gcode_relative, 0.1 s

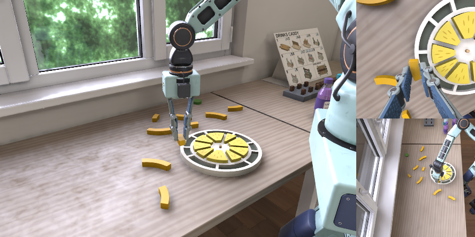R 430 -184 86, 0 0 -100, -86 -50 0, 19. Base. Camera 192 500 466, 31 -85 -42, -94 -34 0

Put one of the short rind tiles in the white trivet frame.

G91 G1 X-3.5 Y-2.4 Z-5.5 A0.0 B0.0 C0.0 S12.9
